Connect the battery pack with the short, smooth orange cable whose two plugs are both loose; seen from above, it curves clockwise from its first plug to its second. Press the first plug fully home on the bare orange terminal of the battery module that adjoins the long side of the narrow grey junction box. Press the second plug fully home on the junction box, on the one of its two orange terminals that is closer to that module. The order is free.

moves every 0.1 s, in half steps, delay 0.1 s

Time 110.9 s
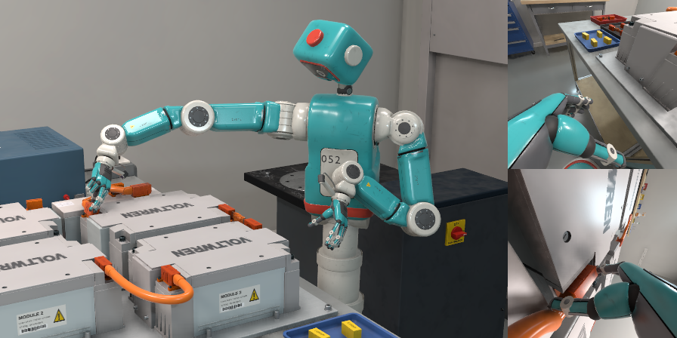C516 R404647703438575477545509411060t533499580i515571582m505569583r494527543l486526539e459608747 L535665702428567483453470583063t510508581i514431582m503430583r492430580l481431568e594662725

hold
Rt457478489i501472503
Rt457477489i501472503
Ri501472503
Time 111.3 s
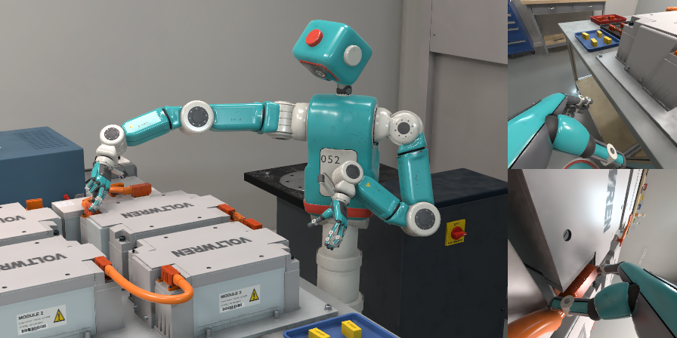C516 R404647703438575477545509411061t533499579i515571582m505569583r494527543l486526539e459608747 L535665702428567483453470583063t510508581i514431582m503430583r492430580l481431568e594662725

Rt457477488
hold
hold
Rt457476488
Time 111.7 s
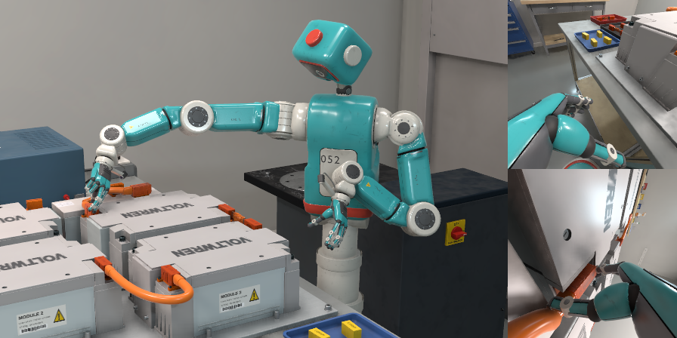C516 R403647703438575477545509411060t534499579i516571582m505569583r494527543l486526539e459607747 L535665702428567483453470583063t510508581i514431582m503430583r492430580l481431568e594662725

hold
R481508515i501472503
R481510515503496505500
R485512515500504496500t457476487
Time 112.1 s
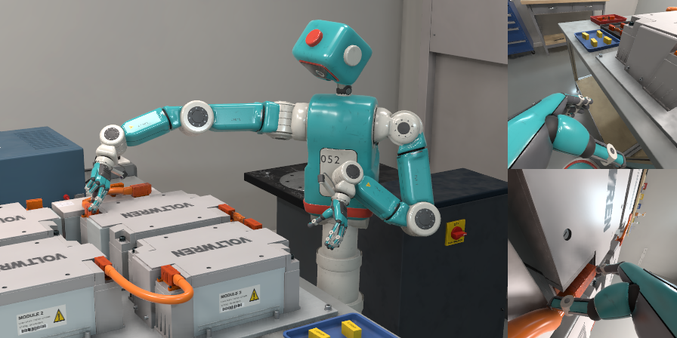C516 R403647703438575477544509411060t534499579i516571582m505569583r494527543l486526539e459608747 L535665702428567483453470583063t510508581i514431582m503430583r492430580l481431568e594662725

R491512514498512488500i501473503
R498512513495518482500
R500508513493520481500t461480486i501476502
R505506513493520481500i501478501
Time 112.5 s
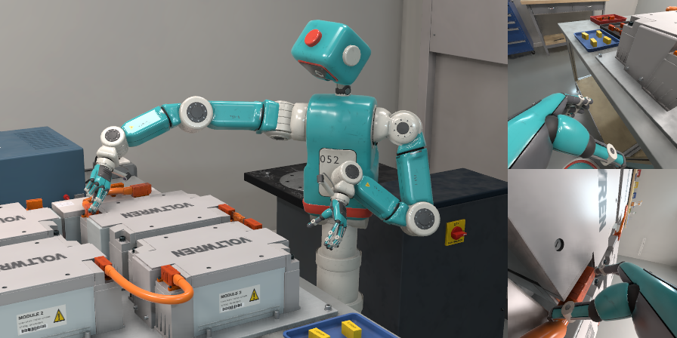C516 R405648702445581480533500406063t523493581i516566583m505569583r494527543l486526539e459603750 L535665702428567483453470583063t510508581i514431582m503430583r492430580l481431568e595662725

R508504511494520480500i501480501
R511496512499514485500i501482501
R511486512503508494500t477485486i501484501
R507470514504498498500i501486501
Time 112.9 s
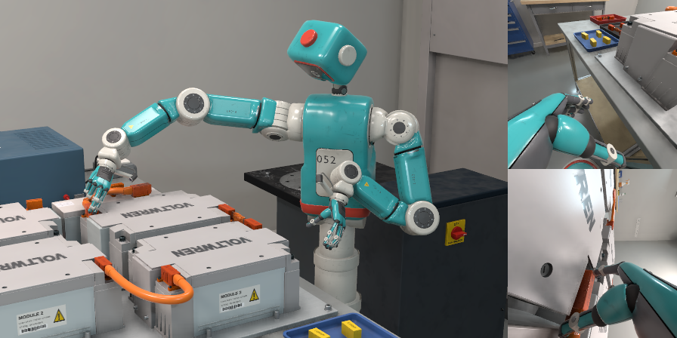C516 R406649702453587483519491402063t509492581i516564584m505569583r494527543l486526539e459600751 L534665702428567483453470583063t510508581i514431582m503430583r492430580l481431568e596662725

R506456515504492498500t489494496i500496501m499496500 L503498505
R505458513510492502500t497509500i498503499m499489500
R506474508518494504500t496509500i498509498m500489500
R505494497515496503500t503512500i499511497m500489499
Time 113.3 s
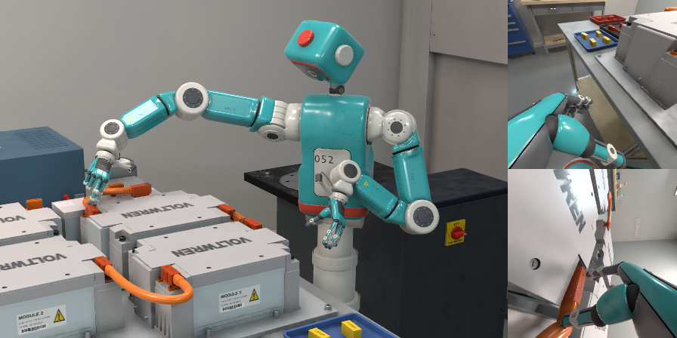C516 R406643704455588484521493403056t507495582i517558585m504565583r494527543l486526539e460596751 L534664703428567483453471583063t510508581i514431582m503430583r492430580l481431568e597662725

R500502491t504504500m500495500
R498502496t502504500m500495500
R499502503t501505500m500495500
R503502505m500495500
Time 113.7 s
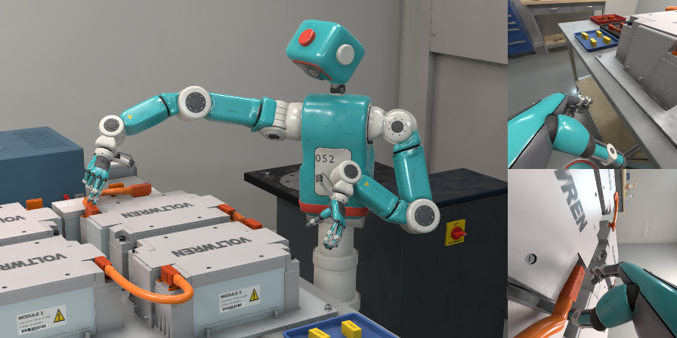C516 R405643703455588489523500403044t510506582i516567583m504554583r494527543l486526539e461599747 L534665702428567483453471583063t510508581i514431582m503430583r492430580l481431568e597662725

R505504504t500504500m500495500
R505506504t500504500m500495500
R504506503t500504500m500495500
R502506504m500495500
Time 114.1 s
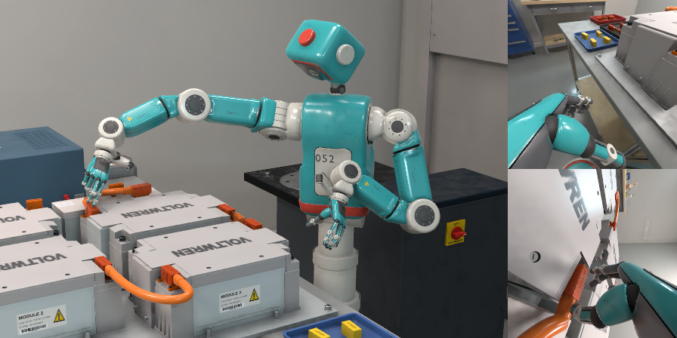C516 R405645704455588489523500403037t510511582i516567583m504548583r494527543l486526539e460599747 L534665702428567483453471583063t510508581i514431582m503430583r492430580l481431568e597662725

R501508502t500503500m500495500
R501510502t500503500m500495500
R500512500m500495500
R498514501t501504500m500495500
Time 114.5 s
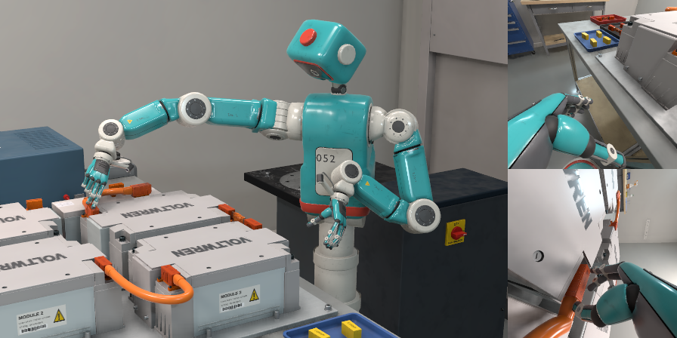C516 R405646704454588489523500403032t509513582i516567583m504542583r494527543l486526539e460602746 L535665703428567483453471583063t510508581i514431582m503430583r492430580l481431568e596662725

R496516500500498500500
R494518501
R494520501t502507499i501498501m500497499
Rt503523493i500488503m499490494r500500499l500500499
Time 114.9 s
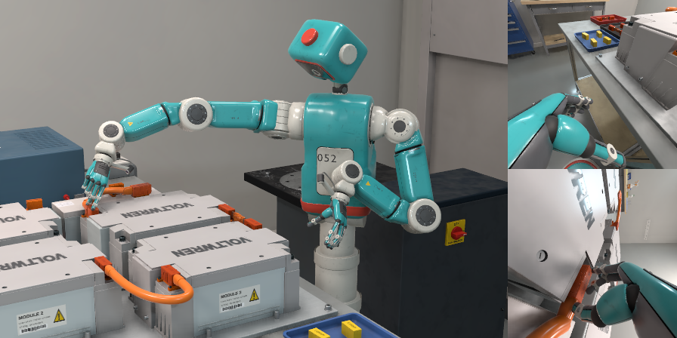C516 R405647704454588489523500403031t509512582i515569582m504538583r494527543l486526539e460605745 L535665703428567483453471583063t510508581i514431582m503430583r492430580l481431568e596662725

Rt502517496i500491502m500494496r500500498
Rt502510499i501495502m500499500
Rl500501499
hold
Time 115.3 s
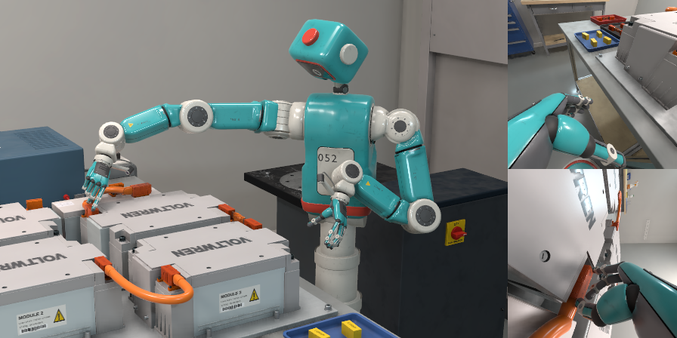C516 R405647704454588489523500403023t509517581i514570582m503531579r494527542l486526538e460606745 L535665703428567483453471583063t510508581i514431582m503430583r492430580l481431568e596662725

R493516499t501506499i501493502m500499500
hold
hold
hold
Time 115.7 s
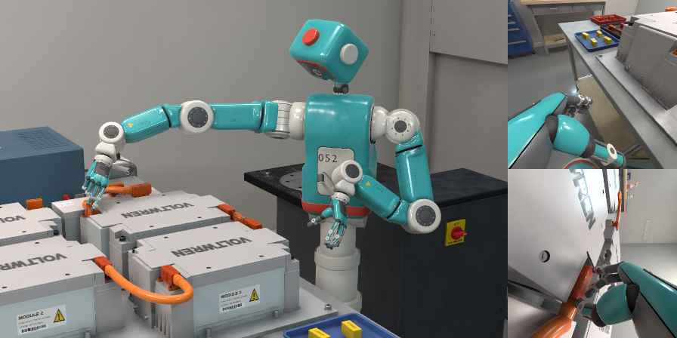C516 R405647704454588489523500403024t509517581i514570582m504532581r494527541l486526537e460606745 L535665703428567483453471583063t510508581i514431582m503430583r492430580l481431568e596662725

R496500502
R501486502499502498500m500501500
R504474503499512494500t501500501i501492502m501506502r500500501
R509466504497524490500t500490502i501495501m501516503l500500501
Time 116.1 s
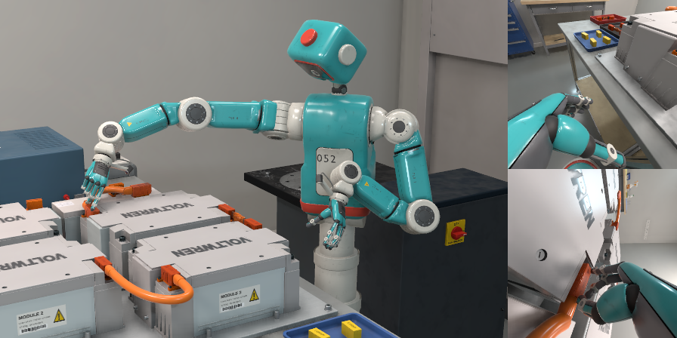C516 R404646703455589489523499403017t510521580i515565583m504532581r494527541l486526537e460603746 L534665702428567483453471583063t510508581i514431582m503430583r492430580l481431568e596662725

R513470504495530487500t500474502i501505499m501531503r500500502l500499502
R512482498495530487500t500473500i501510497m500532500
R509492495495530487500
R505496497495530487500i500506498
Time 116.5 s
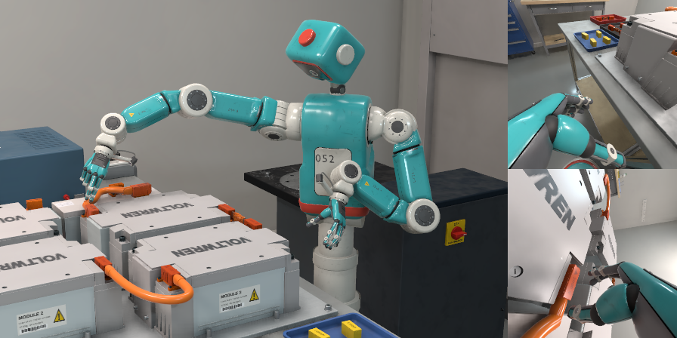C516 R405641703461592495504496400050t510501583i516564584m505559585r494527543l486526539e461596746 L535665703428567483453471583063t510508581i514431582m503430583r492430580l481431568e597662725

R504498500494532485500
R504500500495530487500t500506501i500499500m500494500
R506500499498518492500t500514501i500491500m500487500
hold
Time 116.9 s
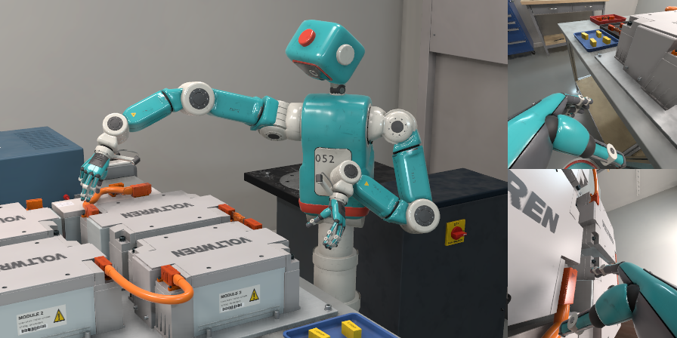C516 R406642702471596499480493402060t510495582i516565583m504566583r494527543l486525539e463594744 L534665702428567483453471583063t510508581i514431582m503430583r492430580l481431568e597662725

R505500502t500510500i500492499m500488500
Rt500502499i500500499m500495500
R504502503t500504499i500497499m500495500
Rt500505500i500496500m500495500
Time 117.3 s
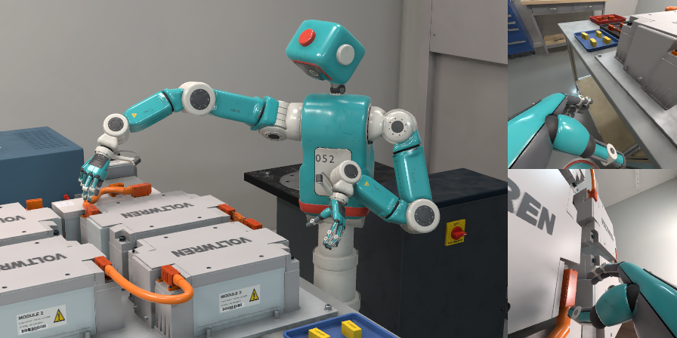C516 R406642702471596500479493403038t510507582i516557583m504554583r494527543l486525539e463594744 L534665702428567483453471583063t510508581i514431582m503430583r492430580l481431568e597662725

R505502502i500495500m500495500
R505502502t500504500i500495500m500495500
R505504504t500504500i500495500m500495500
R505504504t500504500i500495500m500495500
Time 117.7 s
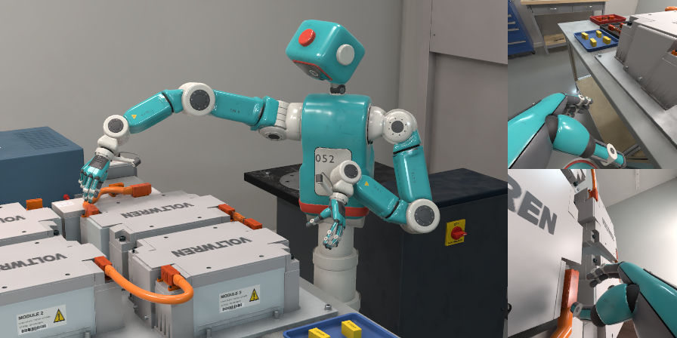C516 R406643702471596500479493402029t510512582i516553583m504548583r494527543l486525539e463594744 L534665702428567483453471583063t510508581i514431582m503430583r492430580l481431568e597662725

R505506502t500504500i500495500m500495500
R505508502t500504500i500495500m500495500
R504510503t500505500i500495500m500495500
R504508503t500505500i500495500m500495500
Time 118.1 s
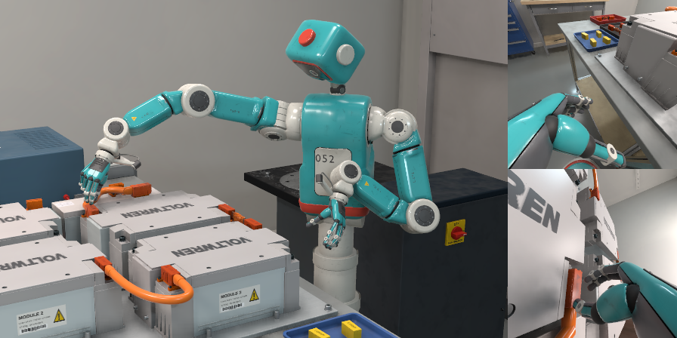C516 R406645702471596500479493402018t510516582i516546583m504542583r494527543l486525539e463595744 L534665702428567483453471583063t510508581i514431582m503430583r492430580l481431568e597662725

R504506503t500504500i500495500
R504506503t500505500i500495500
R504508503
R504512503t501513496i499494498m500494497l500500499
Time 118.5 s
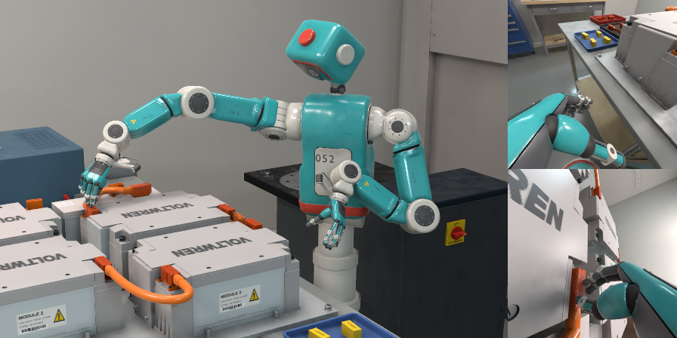C516 R406646702471596499479493403008t510522582i515541583m504538583r494527543l486525539e462597743 L535665702428567483453471583063t510508581i514431582m503430583r492430580l481431568e597662725

R502514504t503526486i498486494m499487493r500500498
R501516502t505533478i497482491m499484490l501500498
Rt505528482i498487494m499491494
R497512499t504520487i499494497m499494496r500500498
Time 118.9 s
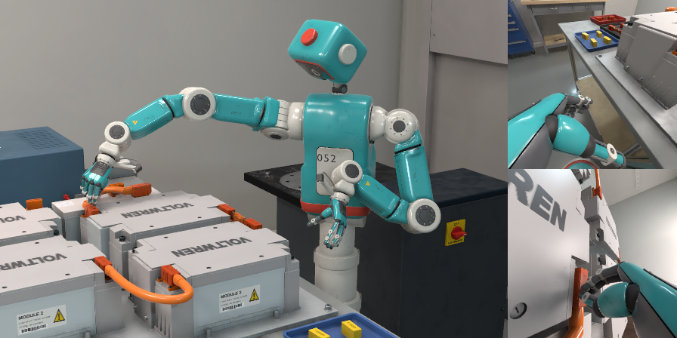C516 R406647703471596499479493403000t510530580i514532579m504531579r494527542l486525538e462598743 L535665703428567483453471583063t510508581i514431582m503430583r492430580l481431568e596662725

Rt504518489i498496498m500494497l501500498
Rt503515492i499498500m500496499
Rt502512494i499499500m500497499r500500498
Rt503511495l500500499
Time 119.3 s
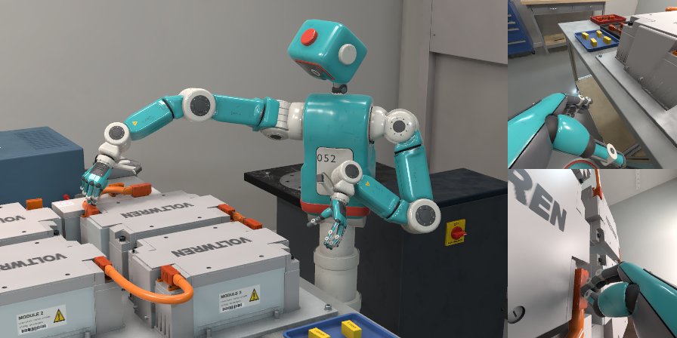C516 R406647702471596500479493403000t509530579i514530579m504532579r494527540l487525536e462598743 L535665702428567483453471583063t510508581i514431582m503430583r492430580l481431568e596662725

R498512501t502510496i500501501m499498500l500500499
Rt502508497i500502501m499499500r499500498
Rt502506498m499499500l500501499
Rt502504499i500503502m500499500
R498516501t502503499m500499500r500501499
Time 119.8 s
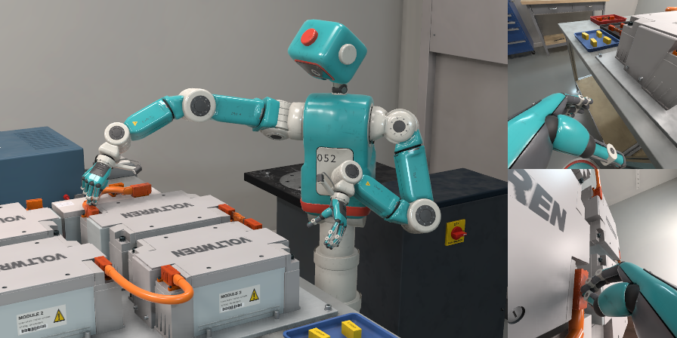C516 R406647702471596499479493403000t509530580i514531579m504533581r493527538l486526534e462598743 L535665703428567483453471583063t510508581i514431582m503430583r492430580l481431568e596662725

R498518501t502505498l500501500
R496520502m500498499
R496522502r500501500
Rt503508497i501502501m500496498l500501499
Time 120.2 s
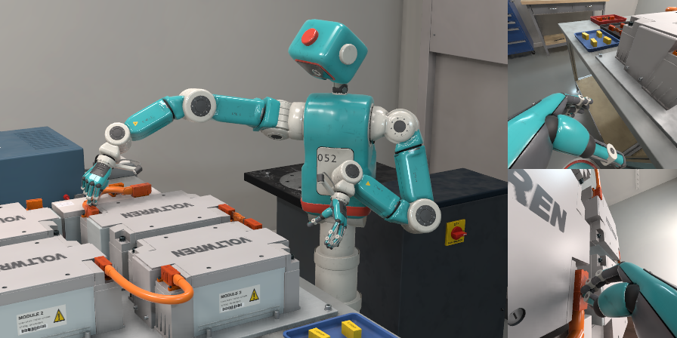C516 R407647702471596499479493403000t508530579i514530579m504534581r493528537l486527534e462598743 L535665703428567483453471583063t510508581i514431582m503430583r492430580l481431568e596662725

Rt504510496i500501501m500495497
Rt504511496
Rt504512495i500500501m499494497
hold
Rt504510496m499495497
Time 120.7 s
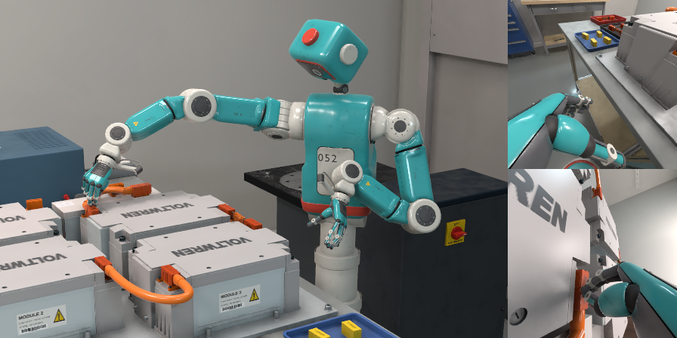C516 R407647702471596499479493403000t507531579i514530579m504534581r493528537l486528533e462599743 L535665703428567483453471583063t510508581i514431582m503430583r492430580l481431568e596662725

R494520501t504507497i500502501m501496498
R494514501t504506498i501503502m501497498
R496506502t504505498
R499492503t503502500i501505503m500498500r500500501l500499501
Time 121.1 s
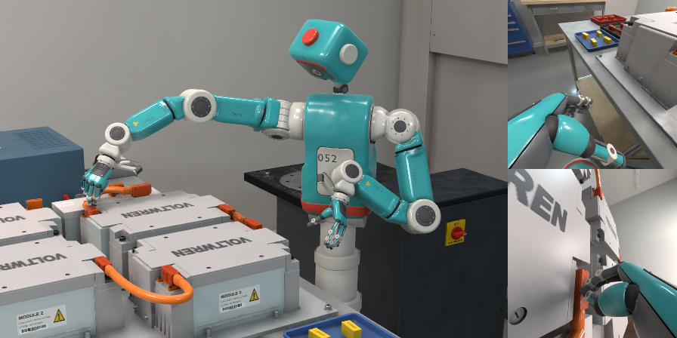C516 R407647702471596499479493403000t508531579i514529579m504535581r493528537l486528533e462599743 L535665703428567483453471583063t510508581i514431582m503430583r492430580l481431568e596662725

R502478504t502493502i502511504m500505501r500498502l500499502
R507466505t501487503i502514503m500510501r500499505l501498505
R514460509i501509501m500508500r500499505l500499503
R517458507t500482501i500514500m500514500
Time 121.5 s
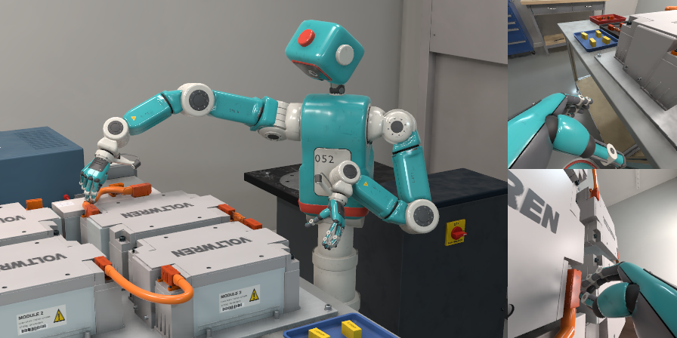C516 R406643702472596500479493402007t510524581i516541583m504541582r494527540l486526536e463594744 L534665702428567483453471583063t510508581i514431582m503430583r492430580l481431568e596662725

R516462505t500493500i499505500m500505500r500499502l500500501
R513472502t500487500i499512500m500512501r500500501l500500502
R509482504t500492500
R506490503i500507500m500507500
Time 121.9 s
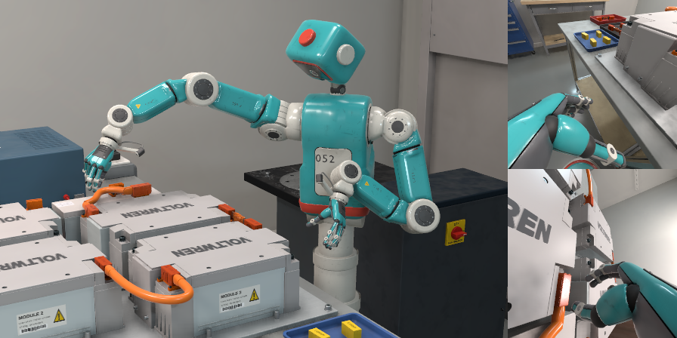C516 R409636703471596500479493402031t510510582i515551583m504552583r494526543l486526538e465588745 L534665702428567483453471583063t510508581i514431582m503430583r492430580l481431568e597662725

hold
hold
R504498503
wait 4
R505498502
hold
R505498502
hold
hold
R508486503t500496500i500504500m500504500
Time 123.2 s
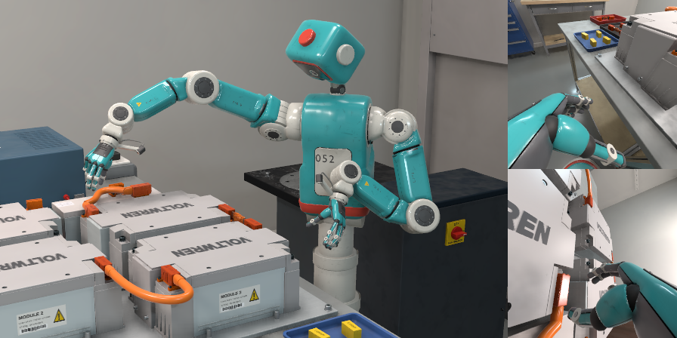C516 R409636703471596500479493402041t510506582i515556583m504556583r494527543l486526539e465587745 L534665702428567483453471583063t510508581i514431582m503430583r492430580l481431568e597662725

R513470504t500494500i500506500m500506500
R527450508496504502500t500490500i500510500m500510500
R540436513493508504500t500495500i500505500m500505500
R558428517488514506500t500493499i500507499m500507500e548428540
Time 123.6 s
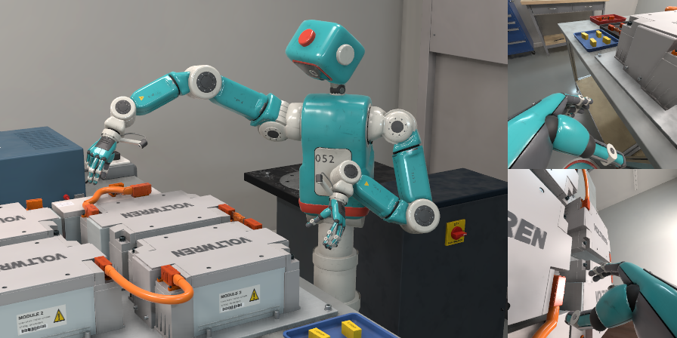C516 R411630703471596499478493403052t510500582i515562583m504562583r494527543l486526539e468583747 L534665702428567483453471583063t510508581i514431582m503430583r492430580l481431568e597662725

R567432521487518509500t500495499m500505500e551434559
R559446519489516508500e538456564
R542460512489510506500e520478551
R523478506e508492528
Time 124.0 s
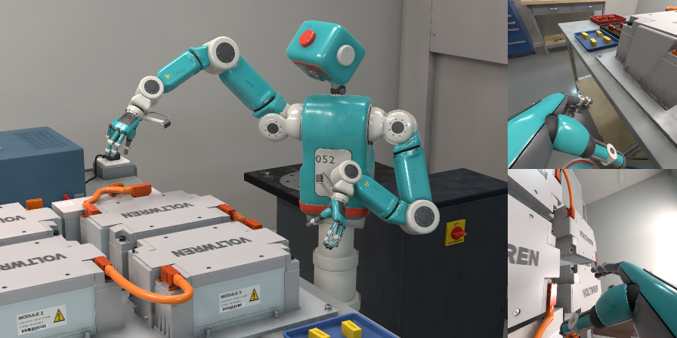C516 R423617707465594495468483407063t510493581i516569582m504569583r494527543l486526539e477569758 L535665702428567483453471583063t510508581i514431582m503430583r492430580l481431568e596662725

R510492502e500498509
Re497502499
hold
hold
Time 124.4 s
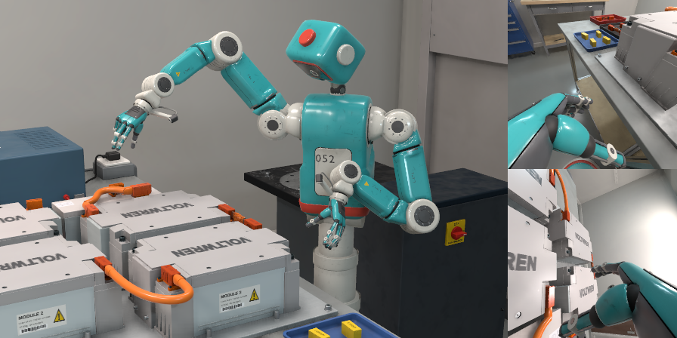C516 R425614707464593493467480408063t510492581i516569582m504570583r494527543l486526539e478568762 L534665702428567483453471583063t510508581i514431582m503430583r492430580l481431568e596662725

hold
hold
hold
hold
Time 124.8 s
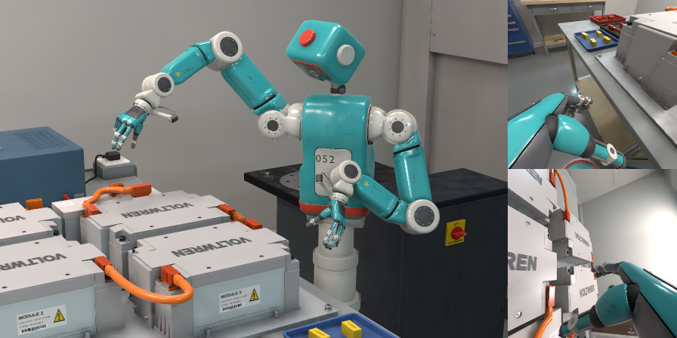C516 R425614707464593493467480408063t510492581i516569582m504570583r494527543l486526539e478568762 L534665702428567483453471583063t510508581i514431582m503430583r492430580l481431568e596662725

hold
hold
hold
hold
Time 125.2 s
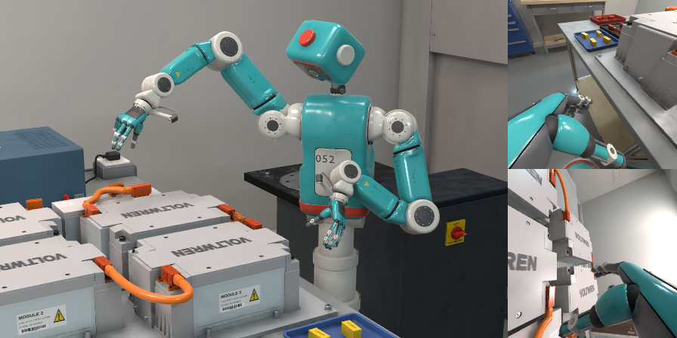C516 R425614707464593493467480408063t510492581i516569582m504570583r494527543l486526539e478568762 L534665702428567483453471583063t510508581i514431582m503430583r492430580l481431568e596662725

done
